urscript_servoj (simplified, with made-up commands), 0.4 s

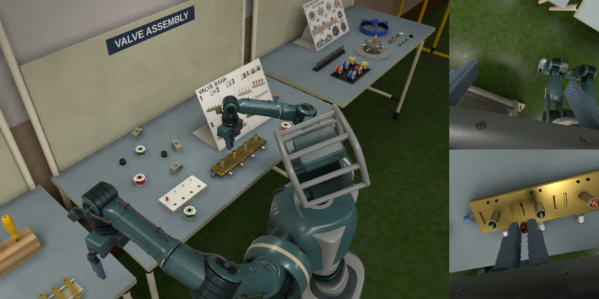R joints 88 59 -79 90 89 -99 45, 491 -346 929, 0 1 -100, -23 -97 -1, 10. L joints -9 136 19 78 134 -103 5, 395 427 1189, 0 0 -100, 0 -100 0, 110. Torso joints 320. Base. Camera -115 796 2039, 36 -66 -66, -88 -48 0
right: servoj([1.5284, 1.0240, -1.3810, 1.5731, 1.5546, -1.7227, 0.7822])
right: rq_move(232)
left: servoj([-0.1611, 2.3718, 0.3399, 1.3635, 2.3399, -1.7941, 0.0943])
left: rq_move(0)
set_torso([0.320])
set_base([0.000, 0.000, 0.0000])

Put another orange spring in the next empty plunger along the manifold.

right: servoj([1.4964, 1.0839, -1.3807, 1.5842, 1.5415, -1.6983, 0.7313])
right: rq_move(240)
set_base([0.000, 0.000, -0.0001])
